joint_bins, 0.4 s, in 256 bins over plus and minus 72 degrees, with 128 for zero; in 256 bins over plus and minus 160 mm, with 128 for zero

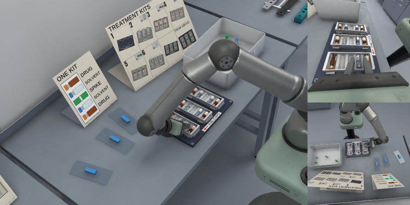R joints -33 50 14 91 -38 89 149, 432 217 41, -11 -78 -62, -98 -2 19, 25. Torso joints 525. Camera -238 1083 1312, 48 -50 -72, -77 -64 -6

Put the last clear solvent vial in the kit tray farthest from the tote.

133 110 129 140 125 125 117 61 128
